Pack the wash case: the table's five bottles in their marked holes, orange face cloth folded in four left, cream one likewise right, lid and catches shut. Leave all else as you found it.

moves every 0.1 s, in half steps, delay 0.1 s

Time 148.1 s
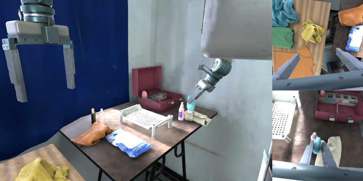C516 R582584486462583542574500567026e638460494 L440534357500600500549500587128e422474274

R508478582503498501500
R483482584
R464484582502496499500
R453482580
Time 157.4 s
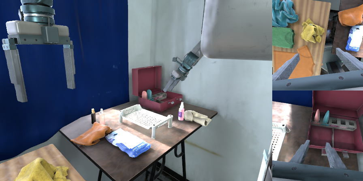C516 R554577522460582541571499571056e634457496 L440534357500600500549500587128e422474274

R553498408
R552498406
R550498407
R550498407
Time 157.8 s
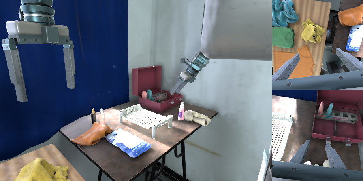C516 R562577507460582541570499571056e636453495 L440534357500600500549500587128e422474274

R551502409
R549516414
R544534423
R532552440
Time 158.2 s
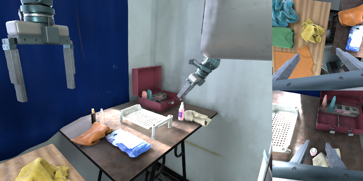C516 R570579493460582541570499571056e637453495 L440534357500600500549500587128e422474274

R522562457
R515558474
R510546483
R506528489
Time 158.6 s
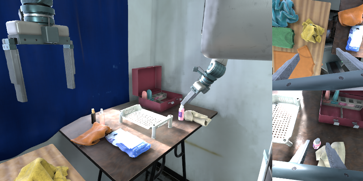C516 R574587487460582541570500571056e636463495 L440534357500600500549500587128e422474274

R504512494500500500500
hold
R501498497
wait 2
R498502501
R495508504500500500503
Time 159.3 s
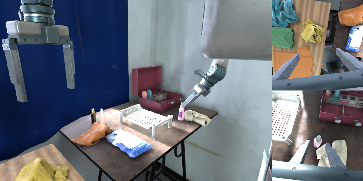C516 R574591486460582540570500571056e635467495 L440534357500600500549500587128e422474274

R493516508
R490522511500500500495
R488528512
R486530513
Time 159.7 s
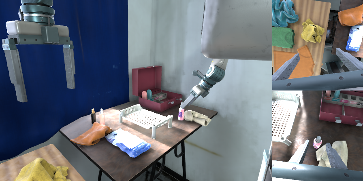C516 R573593487460582540570500571054e635469495 L440534357500600500549500587128e422474274

R487532515
R487530515500498500497
R488530512
R490524511
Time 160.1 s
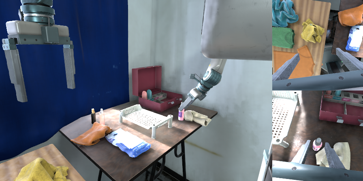C516 R571599490459582540570500571051e634474495 L440534357500600500549500587128e422474274

R491520509
R494514505
hold
hold
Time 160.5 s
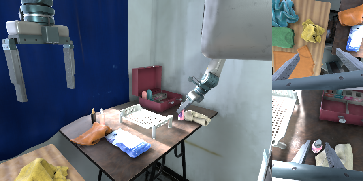C516 R569602491459582540570500572051e633477495 L440534357500600500549500587128e422474274

R499500498
hold
hold
hold
R502498499501500502495
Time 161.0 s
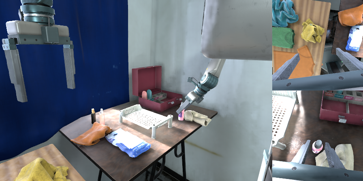C516 R569603492459582540570500572051e633477495 L440534357500600500549500587128e422474274

hold
R501498497500500500495
hold
R501496497500500500495
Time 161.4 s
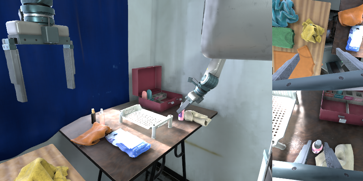C516 R569603492459582540570500572042e633477495 L440534357500600500549500587128e422474274

hold
R501498497500500500495
R501498497
R501498497500500500495
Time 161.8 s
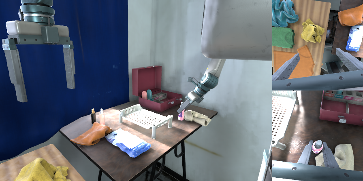C516 R569603492459582540570500572032e633477495 L440534357500600500549500587128e422474274

hold
hold
hold
R499486498
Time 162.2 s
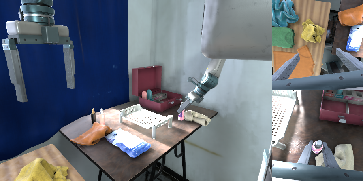C516 R569603492459582540570500572032e633477495 L440534357500600500549500587128e422474274

R499470498
R497448499
R496432502
R495422509
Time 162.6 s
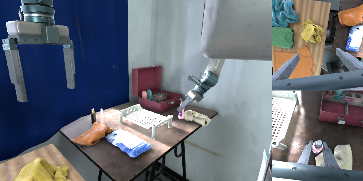C516 R569600492459582540570500572032e633474495 L440534357500600500549500587128e422474274

R494420520
R493432543
R493450562
R493466578
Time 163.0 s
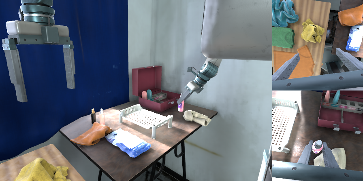C516 R568588495459582540570500572032e635463496 L440534357500600500549500587128e422474274

R493474587
R494478590
R493480591
R490482590
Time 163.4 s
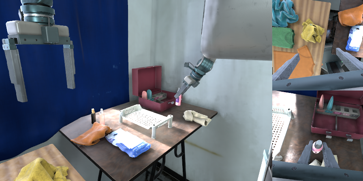C516 R566583509459582539570500572032e636455495 L440534357500600500549500587128e422474274

R486484587
R485486588
R483488589
R482490587
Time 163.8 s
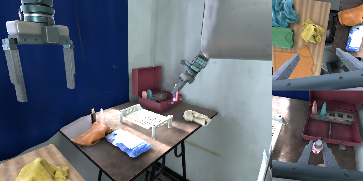C516 R564581523459582539570500572032e636453495 L440534357500600500549500587128e422474274

R480494588
R479494586
R478496587
R472496585
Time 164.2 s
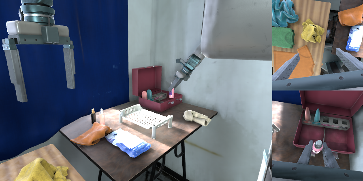C516 R561581538459582539570500572032e635455496 L440534357500600500549500587128e422474274

R468496585
R461498579
R457498576
R449500573
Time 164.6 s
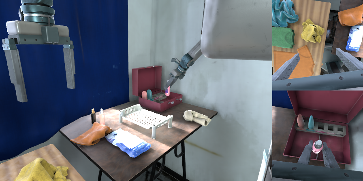C516 R556581552459582539570500572032e632461497 L440534357500600500549500587128e422474274

R443500569e465566509
R439502565
R434502563
R434502563
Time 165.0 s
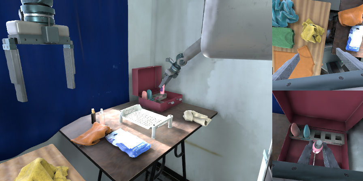C516 R547581564459582539570501572032e628471498 L440534357500600500549500587128e422474274

R437506561
R448516550
R462530537
R477536521
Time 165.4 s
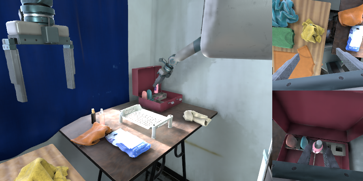C516 R538583574459582539570501572032e619482500 L440534357500600500549500587128e422474274

R490534511
R495520504
hold
hold
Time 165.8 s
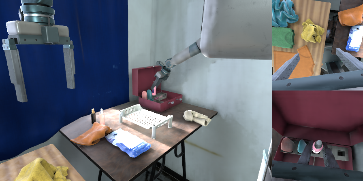C516 R534589578459582539570501572032e613488500 L440534357500600500549500587128e422474274

hold
R500498496
R500502496
R500506496
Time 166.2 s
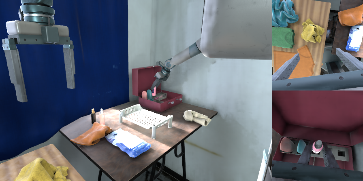C516 R534589578459582540570500572032e613489500 L440534357500600500549500587128e422474274

R500510496
R501512497
R501512497
R501512497
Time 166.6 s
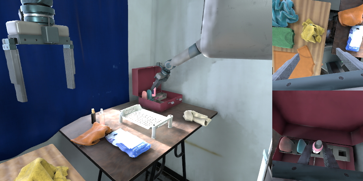C516 R533591578459582540570500572032e612490499 L440534357500600500549500587128e422474274

R501512497
R500512496
R500512496
R500512496
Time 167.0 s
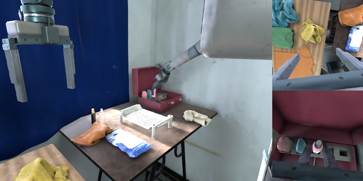C516 R533594578459582540570500572032e611492499 L440534357500600500549500587128e422474274

R500510496
R501510497
R501510497
R501510497
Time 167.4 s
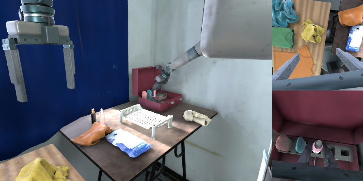C516 R533596578459582540570500572032e610494499 L440534357500600500549500587128e422474274

R501512497
R501512497
R498512496
R498510496
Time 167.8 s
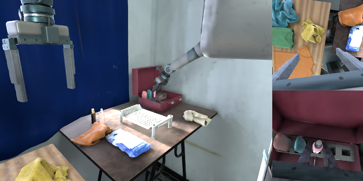C516 R533599578459582540570500572032e609496498 L440534357500600500549500587128e422474274

R501510497
R502510499
R501510497
R499510498
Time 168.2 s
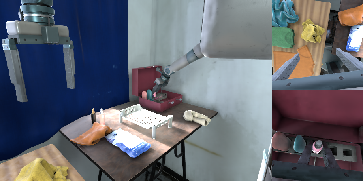C516 R533601578459582540570500572032e608497498 L440534357500600500549500587128e422474274

R501510497
R501496497
hold
hold
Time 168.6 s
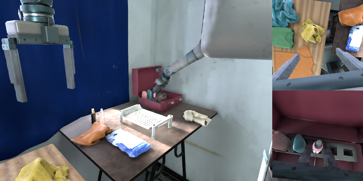C516 R533602578459582540570500572032e607499498 L440534356500600500549500587128e422474274

hold
hold
hold
R501496497500500500514
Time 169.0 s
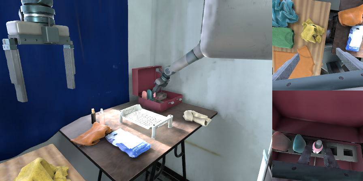C516 R533602578459582540570500572032e608498498 L440534357500600500549500587128e422474274

R501496497500500500509
hold
hold
hold
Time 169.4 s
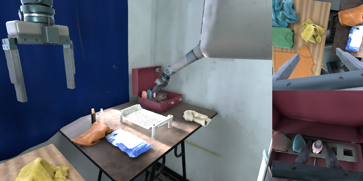C516 R533602578459582540570500572041e608498498 L440534357500600500549500587128e422474274

hold
hold
R507484490
R514470483
R524448471
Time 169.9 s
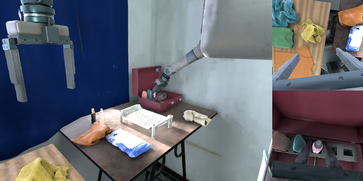C516 R533602578459582540570500572041e608498498 L440534357500600500549500587128e422474274

R533432461500500500504
R532420449
R525416434500500500506
R517418420
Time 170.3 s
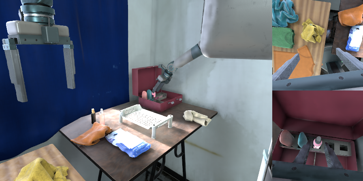C516 R537594574459582540570500572045e617488499 L440534357500600500549500587128e422474274

R506422412500500500505
R491430406
R476442403500498500500
R458460402500494500500
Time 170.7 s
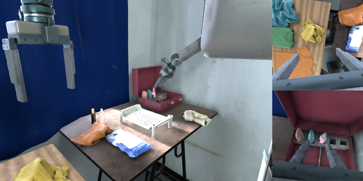C516 R540580560459582541570499571056e627474498 L440534357500600500549500587128e422474274

R446476404500492500503
R435488404500492500500
R429494405500492500500
R427496406500492500500
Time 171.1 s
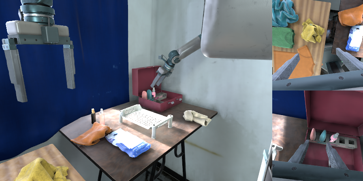C516 R532575545458582539568499574059e628472498 L440534357500600500549500587128e422474274

R425496406500492500500
R426496408499492503500
R428496407499492503503
R430498407500492500500
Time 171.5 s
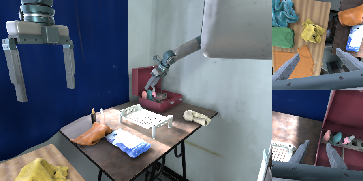C516 R521575532457582538565499576059e624480498 L440534357500600500549500587128e422474274

R430498407500492500500e455562498
R428498407500492500500e448562497
R426496408500492500503e446564496
R426496408500492500500
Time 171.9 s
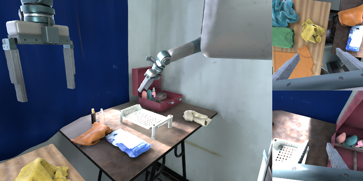C516 R508575516455582535561499579062e618489498 L440534357500600500549500587128e422474274

R426496408500490500500
R426496408500490500500
R427498406500492500500
R425498406500492500500
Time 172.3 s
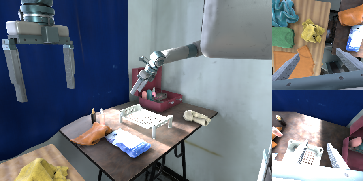C516 R496575501453582533557499582065e609500497 L440534357500600500549500587128e422474274

R427500406500492500503
R426498408501492502500e417562476
R427498410501492502500e414558475
R427502410500492500500e413556471
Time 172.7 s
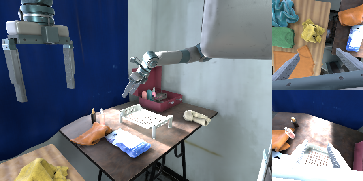C516 R484575486452582531553499585068e596511493 L440534357500600500549500587128e422474274

R428508412500494500500e410556466
R427518416500496500500
R427528421500496500504
R431532430
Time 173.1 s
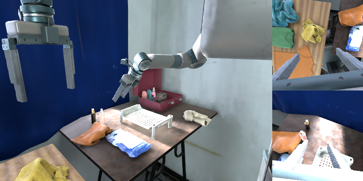C516 R472577472451582529550499586068e582520488 L440534357500600500549500587128e422474274

R439534442
R451528454501500502497
R463522466
R479514479
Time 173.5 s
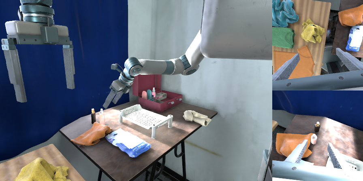C516 R461582462451582529549499587069e571528480 L440534356500600500549500587128e422474274

hold
hold
hold
hold
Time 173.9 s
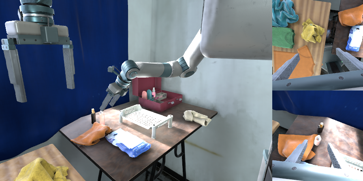C516 R458584460450582529550499587069e568530478 L440534356500600500549500587128e422474274

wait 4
R503498501
hold
hold
hold
R499504503500500500503
R494510505500500500495
R490518507
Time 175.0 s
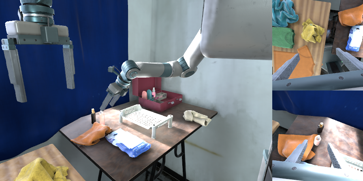C516 R458584460450582529550499587069e568530478 L440534356500600500549500587128e422474274

R486524508
R483530510500500500496
R479534512
R479534512498500501496
